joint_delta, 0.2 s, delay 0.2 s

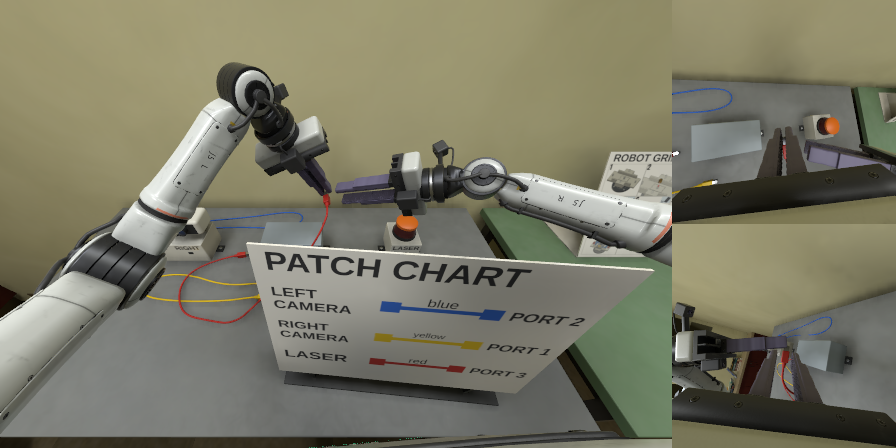R joints 72 55 -81 104 -59 26 32, 548 -52 244, 37 86 -36, 6 -41 -91, 26. L joints 65 9 -41 82 -125 97 52, 583 -6 235, 28 -40 -87, -3 -91 40, 7. Torso joints 385. Base. Head -4 46. Camera 150 -5 556, 70 -5 -72, -7 -100 0

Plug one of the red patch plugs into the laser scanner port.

R508459455499448448546500 L500500500500500500500493 B500500500 E500499
